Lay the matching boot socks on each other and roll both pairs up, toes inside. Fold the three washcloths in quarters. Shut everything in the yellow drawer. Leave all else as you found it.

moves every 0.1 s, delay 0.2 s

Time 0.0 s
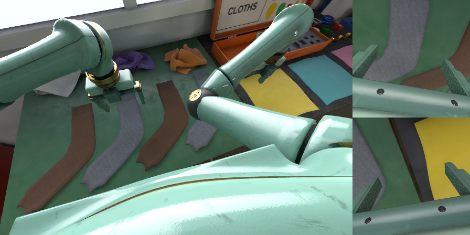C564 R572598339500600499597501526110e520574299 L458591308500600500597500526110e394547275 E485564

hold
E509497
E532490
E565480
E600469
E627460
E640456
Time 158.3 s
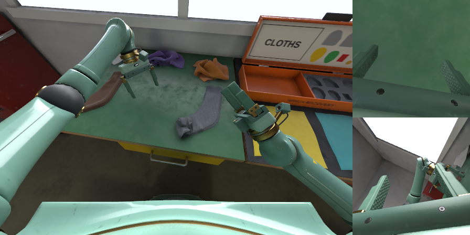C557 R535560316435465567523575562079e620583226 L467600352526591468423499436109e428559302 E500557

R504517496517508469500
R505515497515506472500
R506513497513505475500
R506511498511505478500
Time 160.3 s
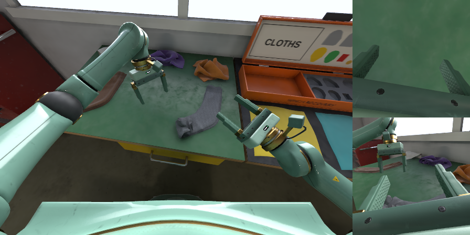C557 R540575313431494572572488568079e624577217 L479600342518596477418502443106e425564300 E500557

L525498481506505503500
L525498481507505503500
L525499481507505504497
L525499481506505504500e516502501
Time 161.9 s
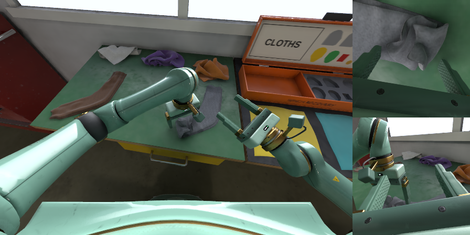C557 R540575313431494572572488568079e624577217 L508614320505600503408505461099e440578293 E500557

L500500499
hold
hold
hold
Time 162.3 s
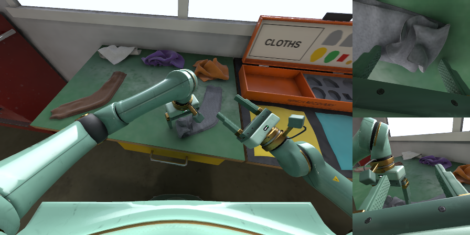C557 R540575313431494572572488568079e624577217 L508614321505600502408506461099e440578293 E500557

L500500499501500500486
L499500499501500499461
L499500498501500498500
L498500498501500498471
L498500498501500498500
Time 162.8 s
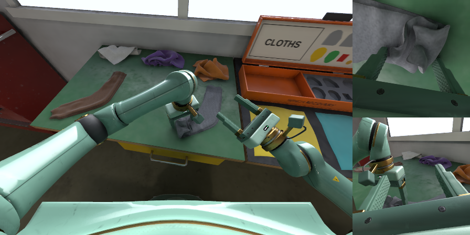C557 R540575313431494572572488568079e624577217 L507614320506600503408507461064e439579293 E500557

L498501499501500498490
L499501499499500502490
L499501498497500506490
L499500499497500507490
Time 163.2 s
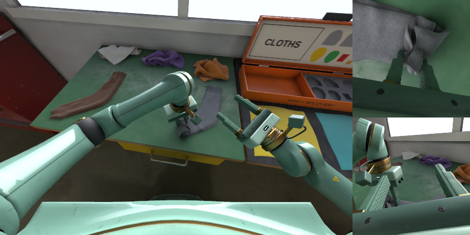C557 R540575313431494572572488568079e624577217 L507615320509599505408510461024e438581291 E500557

L498500500498500506490
L499499500499500503492
L500500499500500501494
hold
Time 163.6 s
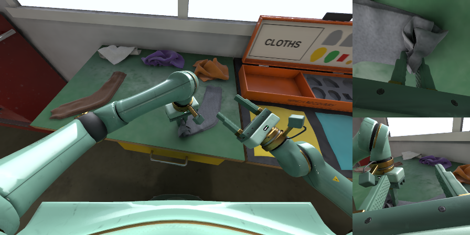C557 R540575313431494572572488568079e624577217 L506615320500600501408501461011e440577294 E500557

hold
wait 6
L501496500499500500500
L503490501
L505484503500499500500
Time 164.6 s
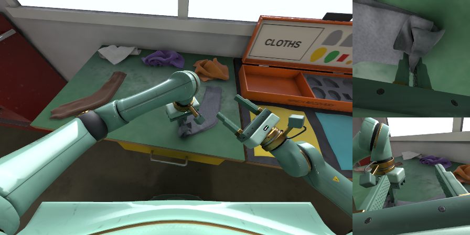C557 R540575313431494572572488568079e624577217 L506615319500600501408500461007e440576294 E500557

L507481503500498500500e507487508
L507479503e508486508
L508480503499499500500
L509480504499498500500
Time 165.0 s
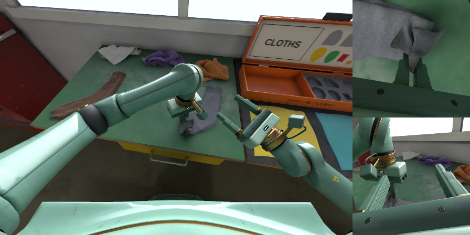C557 R540575313431494572572488568079e624577217 L508609320500600500409500459007e442572297 E500557

L510481505500496500500
L511482506500494500500
L512484507500492500500
L514485508500491500500
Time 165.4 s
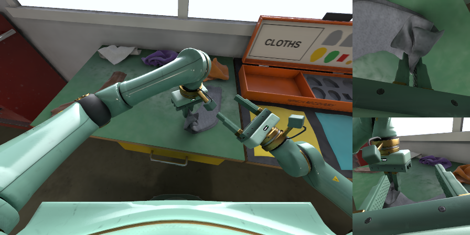C557 R540575313431494572572488568079e624577217 L512601322499600500410499456007e446565301 E500557

L514485508500491500500
L514484508500491499500
L513485507501491499500
L513485507501491500500
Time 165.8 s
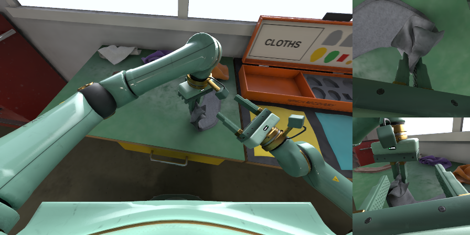C557 R540575313431494572572488568079e624577217 L517595326499600499416499445007e452558303 E500557

L513484506500492500500
L511487505500493500500
L507491503500495500500
L503495502
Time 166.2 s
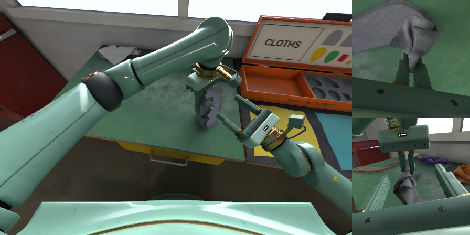C557 R540575313431494572572488568079e624577217 L523589329499600499424499435007e458551304 E500557

hold
hold
hold
L500500499501499500500
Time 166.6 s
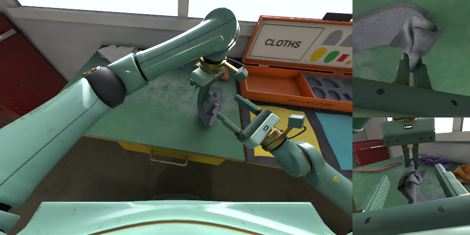C557 R540575313431494572572488568079e624577217 L525586330499600499426499432007e460549304 E500557

hold
hold
hold
R498503501499500500500
R495507503
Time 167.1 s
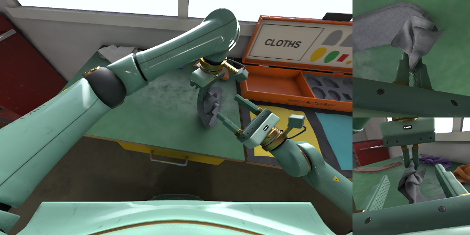C557 R540575313431494572572488568079e624577217 L525586330499600500427499432007e460549304 E500557

R493511506498499501500
R491512508497499502500
R489511510498499503500
R487508512499500504500
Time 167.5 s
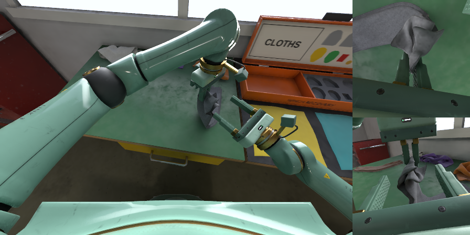C557 R538578315431495572572490569079e623579219 L525586330499600500427499432007e460549304 E500557

R487504513500500504500
R486502513500500504500
R486500514500499504500
R487500514500499504500
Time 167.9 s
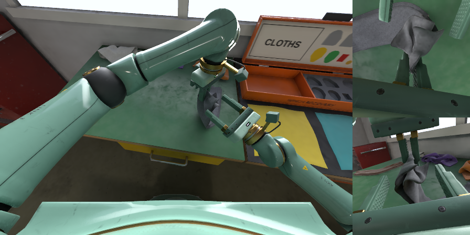C557 R533581320431492572572495569079e618586225 L525586330499600500427499432007e460549304 E500557

R490500511500500503500
R493500507500500502500
R496499503
hold
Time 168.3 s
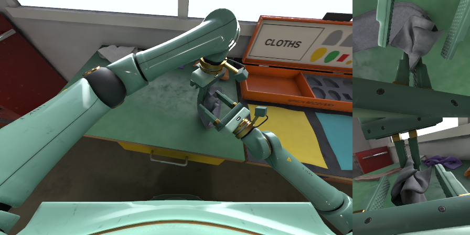C557 R528582326431488571572499569079e613591231 L525586330499600500427499432007e460549304 E500557

hold
hold
R500500500500500500492
hold
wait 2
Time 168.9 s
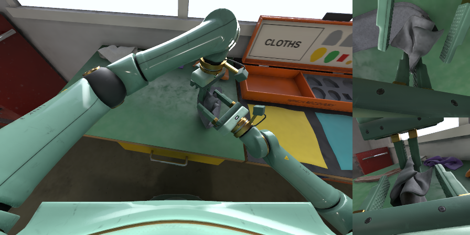C557 R527581327431488571572499570075e612592232 L525586330499600500427499432007e460549304 E500557

R500499499500500500484
hold
hold
hold
